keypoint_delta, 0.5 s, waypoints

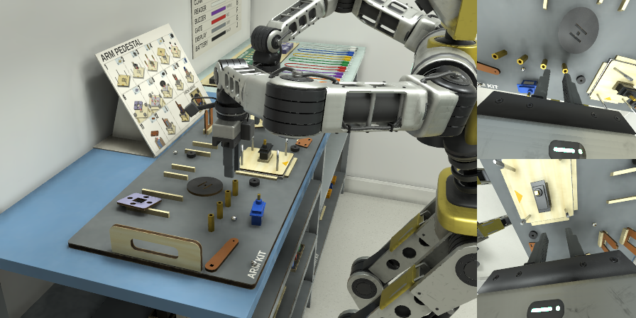R 75 484 1217, 2 100 0, -97 2 26, 35. L -9 498 967, 0 100 0, 32 0 95, 26. Base. Camera 588, 0 44 90, 100 -1 0

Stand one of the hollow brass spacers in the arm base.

R495515639523494507511503489 L508517519497499503498499502 B500500500
